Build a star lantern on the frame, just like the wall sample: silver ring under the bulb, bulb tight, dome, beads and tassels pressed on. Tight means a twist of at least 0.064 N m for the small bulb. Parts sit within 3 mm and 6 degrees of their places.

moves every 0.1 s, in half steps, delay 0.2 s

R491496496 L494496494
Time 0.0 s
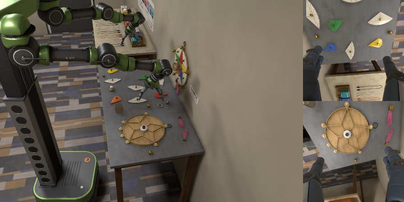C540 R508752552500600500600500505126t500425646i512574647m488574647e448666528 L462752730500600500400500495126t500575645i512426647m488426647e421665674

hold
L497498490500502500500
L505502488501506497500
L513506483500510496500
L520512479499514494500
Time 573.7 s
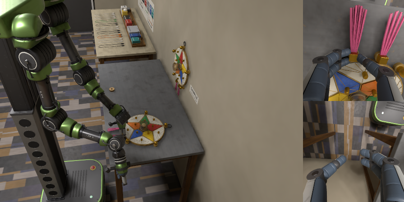C540 R472804439500600500461500592030t500476645i512523647m488523647e384732478 L461823539499600500474500597012t500514645i512486646m488486646e404722563

L498498501
hold
hold
hold
hold
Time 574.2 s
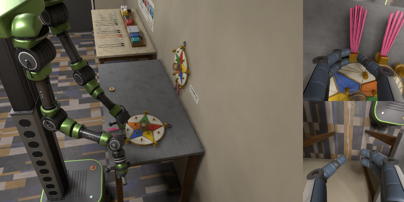C540 R472804439500600500461500592030t500476645i512523647m488523647e384732478 L461823539499600500474500597012t500514645i512486646m488486646e405721563

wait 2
L499500503
L499504503
L499506503
L497508502
hold
L497506502
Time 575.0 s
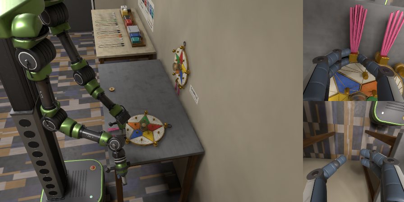C540 R472804439500600500461500592030t500476645i512523647m488523647e384732478 L461823539499600500474500597012t500514645i512486646m488486646e405721563

L498504504
hold
hold
hold
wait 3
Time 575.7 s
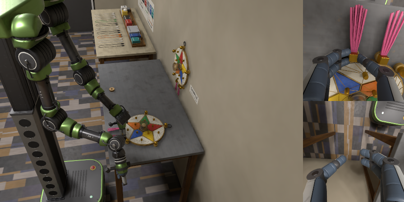C540 R472804439500600500461500592030t500476645i512523647m488523647e384732478 L461823539499600500474500597012t500514645i512486646m488486646e405721563

L498502504
L497500502
hold
L497500502
hold
L497498502
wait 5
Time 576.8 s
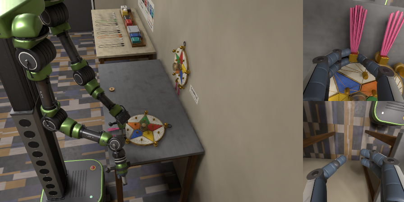C540 R472804439500600500461500592030t500476645i512523647m488523647e384732478 L461823539499600500474500597012t500514645i512486646m488486646e404722563

hold
hold
L498498504
hold
L499496503
hold
Lt500485494i500511496m500511496
L498496501
hold
L498496501
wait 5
L498498501
L498500501t500489496i500508497m500509497
Lt500496499i500503499m500503499
L498500501t500501500i500499500m500499500
Lt500502500i500498500m500498500
Lt500503500i500497500m500497500
L498500501t500504500i500496500m500496500
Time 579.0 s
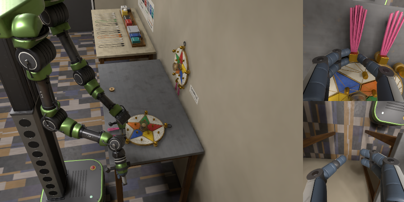C540 R472804439500600500461500592030t500476645i512523647m488523647e384732478 L461823539499600500474500597016t500517646i512484646m488484646e405721563

Lt500507499i500494500m500494500
Lt500505499i500496500m500497500
Lm500498500
hold
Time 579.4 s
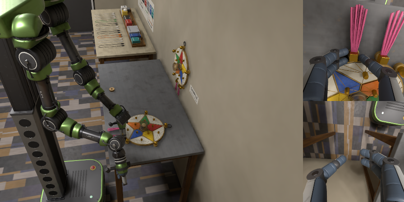C540 R472804439500600500461500592030t500476645i512523647m488523647e384732478 L461823539499600500474500597026t500522645i512479646m488479646e405721563

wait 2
L499496503i500499500m500499500
L499490503
L498480501t500501500i500498500m500498500
L498464501
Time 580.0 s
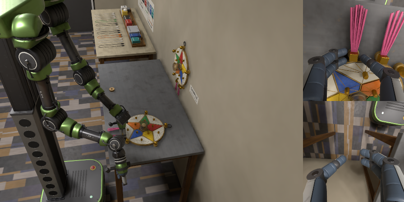C540 R472804439500600500461500592030t500476645i512523647m488523647e384732478 L461822539499600500474500597028t500523645i512478646m488478646e404722563

L498454501
L497462502
hold
hold
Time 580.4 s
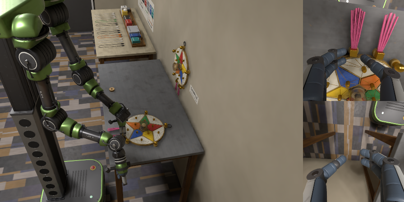C540 R472804439500600500461500592030t500476645i512523647m488523647e384732478 L461816539499600500474500597030t500524645i512477646m488477646e401724566

hold
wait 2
L499486505
L498476513
L493468532500502500500
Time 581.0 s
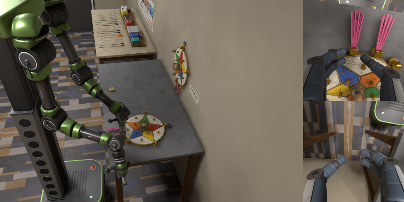C540 R472804439500600500461500592030t500476645i512523647m488523647e384732478 L461815539499600500474500597030t500524645i512477646m488477646e400724566

L487470552500504500500
L481474578500506500500
Rt500496500i500505500m500504500 L479478598502506499500t500505500i500495500m500495500
Rt500493500i500507500m500507500 L476482609502508499500t500507500i500494500m500493500
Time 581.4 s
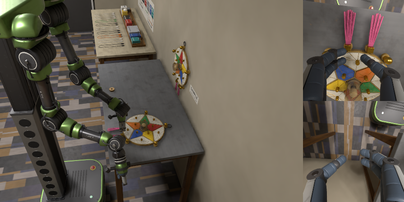C540 R472804439500600500461500592030t500476645i512523647m488523647e384732478 L460810547499600500476500597030t500524645i512477646m488477646e394727572

Rt500496500i500504500m500504500 L475486610502508499500t500505500i500496500m500496500
Rt500490500i500510500m500510500 L474486609500508500500t500510500i500490500m500490500
Rt500496500i500504500m500504500 L475484608500506500500t500504500i500496500m500496500
Rt500489500i500511500m500511500 L477480607502506499500t500511500i500488500m500488500
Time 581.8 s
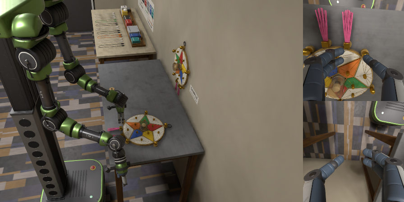C540 R472804440500600500461500592042t500470645i512529647m488529647e384732478 L456807566499600500481500598043t500531645i512471646m488471646e382731581

Rt500497500i500503500m500504500 L479478606502508499500t500503500i500496500m500496500
Rt500490500i500511500m500511500 L480474607502508499500t500511500i500489500m500489500
Rt500497500i500504500m500504500 L480472607502508499500t500503500i500497500m500497500
Rt500489500i500511500m500511500 L483470608502508499500t500511500i500489500m500489500
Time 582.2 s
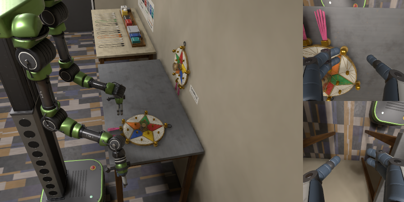C540 R472804440500600500461500592058t500462645i512537647m488537647e384732478 L452803584499600500485500599060t500539645i512462647m488462647e373732586

Rt500497500i500503500m500503500 L484470610502508499500t500503500i500497500m500497500
Rt500489500i500511500m500511500 L481468609502506499500t500511500i500489500m500489500
Rt500497500i500504500m500504500 L476468609502506499500t500503500i500497500m500497500
Rt500489500i500511500m500511500 L474472606502506499500t500511500i500489500m500489500
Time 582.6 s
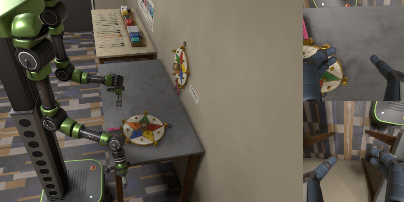C540 R472804440500600500461500592078t500452646i512547647m488547647e384732478 L449798605500600499490501599079t500549645i512453647m488453647e366732587

Rt500484500i500516499m500516500 L477476602502506499500t500516500i500484500m500484500
Rt500477500i500524499m500524500 L479480587502506499500t500523500i500479500m500479500
Rt500484501i500518500m500518500 L483484573502506499500t500519500i500486501m500485501
Rt500489500i500512499m500511499 L486488555i500488499m500488499
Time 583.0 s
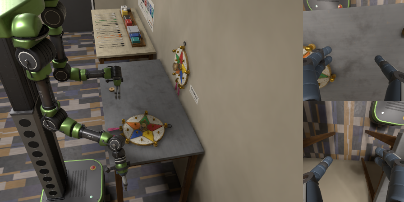C540 R472804440500600500461500592109t500436646i512562647m488563648e384732478 L446794621500600499493501600109t500564646i512438647m488438647e363731585

L490492541
Rt500497499i500501500 L492494530503502501500
L495494524
L498494515
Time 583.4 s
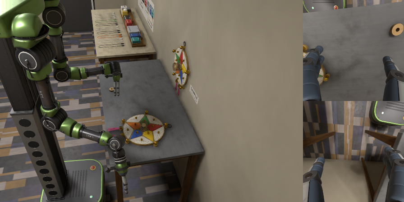C540 R472804440500600500461500592126t500426646i512574646m488573647e384732478 L444792629500600500495500600126t500575646i512427647m488427647e363731585

hold
hold
hold
hold
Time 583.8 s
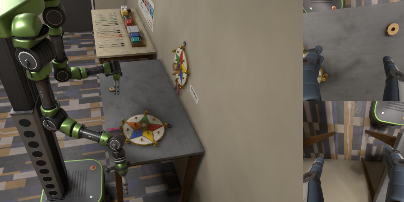C540 R472804440500600500461500592126t500425645i512574647m488574647e384732478 L444792631500600501496499600126t500575646i512426646m488426646e363731585

hold
hold
L499500498
hold
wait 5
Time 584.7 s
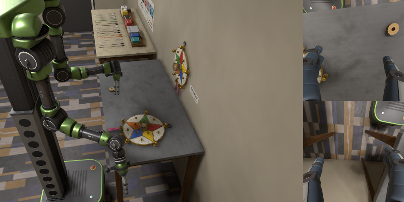C540 R472804440500600500461500592126t500425645i512574647m488574647e384732478 L444792631500600501496499600126t500575646i512426646m488426646e363731585

hold
hold
hold
hold
